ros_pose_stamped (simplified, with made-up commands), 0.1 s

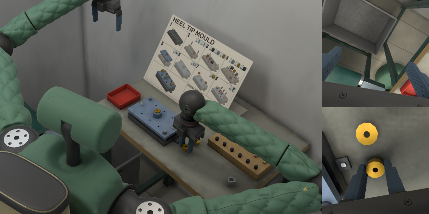R 518 -117 25, -1 0 -100, -24 -97 0, 29. L 797 453 188, 0 0 -100, 0 -100 0, 110. Camera -594 -631 1283, 65 37 -66, 54 -84 6
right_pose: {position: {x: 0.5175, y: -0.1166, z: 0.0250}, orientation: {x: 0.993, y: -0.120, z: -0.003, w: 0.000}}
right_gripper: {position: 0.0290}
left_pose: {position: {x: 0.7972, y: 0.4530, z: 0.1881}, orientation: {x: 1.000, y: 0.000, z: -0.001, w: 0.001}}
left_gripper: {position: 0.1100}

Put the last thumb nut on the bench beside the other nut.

right_pose: {position: {x: 0.5175, y: -0.1175, z: 0.0231}, orientation: {x: 0.993, y: -0.120, z: -0.002, w: 0.000}}
right_gripper: {position: 0.0194}
left_pose: {position: {x: 0.7968, y: 0.4533, z: 0.1884}, orientation: {x: 1.000, y: 0.000, z: -0.001, w: 0.000}}
